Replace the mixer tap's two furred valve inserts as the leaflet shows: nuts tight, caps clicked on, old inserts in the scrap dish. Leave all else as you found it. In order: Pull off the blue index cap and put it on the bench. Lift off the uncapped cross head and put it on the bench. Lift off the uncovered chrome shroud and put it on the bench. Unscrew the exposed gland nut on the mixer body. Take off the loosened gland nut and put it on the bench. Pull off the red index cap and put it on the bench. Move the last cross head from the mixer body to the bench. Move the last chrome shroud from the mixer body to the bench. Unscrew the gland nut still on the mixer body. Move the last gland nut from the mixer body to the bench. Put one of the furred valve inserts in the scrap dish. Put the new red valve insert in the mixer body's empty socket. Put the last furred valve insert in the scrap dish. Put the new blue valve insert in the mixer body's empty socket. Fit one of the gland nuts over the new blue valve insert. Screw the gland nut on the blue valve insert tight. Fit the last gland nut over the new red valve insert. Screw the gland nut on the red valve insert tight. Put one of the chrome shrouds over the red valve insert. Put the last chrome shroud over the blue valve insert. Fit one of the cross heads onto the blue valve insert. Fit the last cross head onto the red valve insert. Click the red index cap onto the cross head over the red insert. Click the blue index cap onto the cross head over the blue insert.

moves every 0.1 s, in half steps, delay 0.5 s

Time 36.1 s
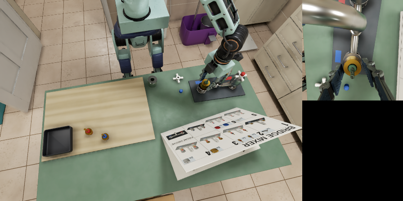C566 R568665348500600500531500405048e511542388

R501500502500618500500
R500500500500618500500
R500500500500618500500
R500500500500618500500
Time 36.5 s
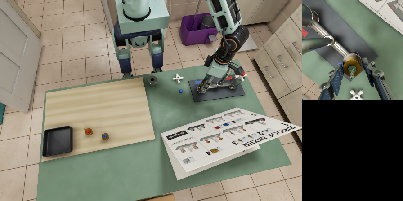C566 R568665348500600500446500416048e517541394

R501500502500616500500
R500500500500616500500
R500500500500614500500
R500500500500602500500
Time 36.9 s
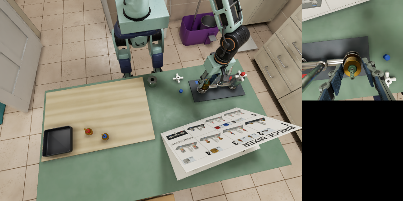C566 R568665348500600500400500490048e522540399

R500500500500580500479
R500500500500546500500
hold
hold
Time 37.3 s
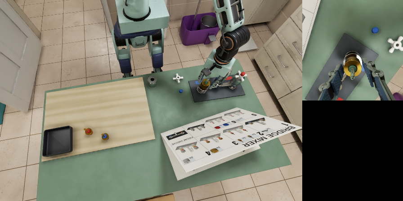C566 R568665348500600500429500571048e528541404

hold
hold
R500500500500492500500
R500500500500460500500
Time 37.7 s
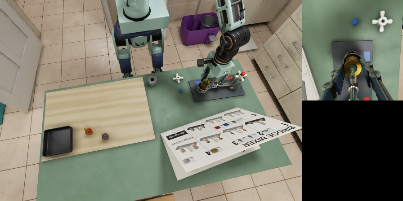C566 R568665348500600500461500592039e531542407

R500500500498428501500
R500500500498402501500
R499500498500388500500
R499500498502382499500
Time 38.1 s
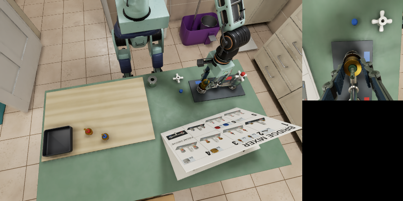C566 R568665348500600500459500591039e531542407

R499500498500384500500
R499500498500384500500
R499500498500382500500
R499500498500382500500
